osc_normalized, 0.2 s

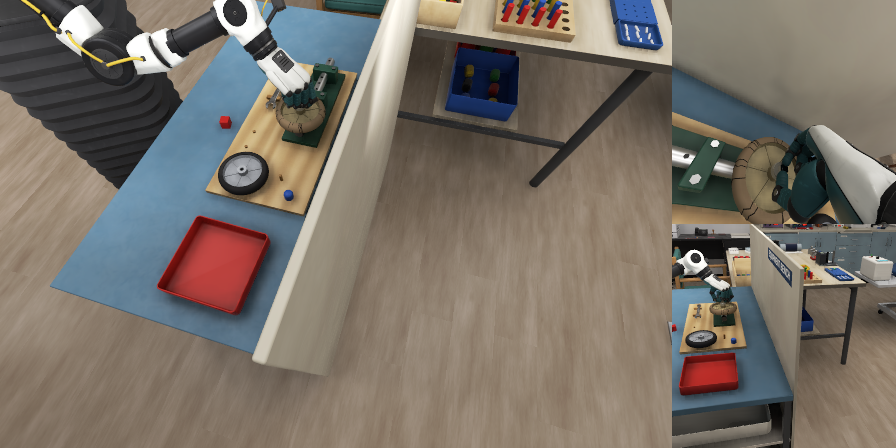R 544 -445 111, 0 0 -100, 66 -75 0, 1, tips 18 34 106, 18 58 108, 6 43 66, -9 40 59, -21 40 53. Base. Camera 465 -1047 647, 12 44 -89, 96 -29 -2

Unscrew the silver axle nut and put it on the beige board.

[0.006, -0.004, 0.001, -0.004, 0.003, 0.663, 1.00, 0.000, 0.000, 0.000, 0.000, 0.000, 0.000, 0.000, 0.000, -0.015, 0.001, 0.006, -0.007, -0.002, 0.006, -0.009, 0.000, 0.000, 0.000]
